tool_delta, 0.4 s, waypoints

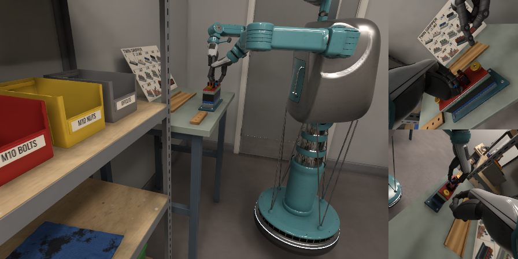R 110 197 1414, 3 99 11, -29 12 -95, 0, tips 32 78 95, 29 110 122, 6 40 64. L 119 239 1234, -9 100 2, 95 9 -29, 4, tips 15 -38 124, 24 -57 125, 6 -57 125. Base. Camera 1210, 1 37 93, 100 -3 0

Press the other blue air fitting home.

Rt500500500i500500500m500499501 L500499498500500500496t501493498i499505499m500504499 B500500500
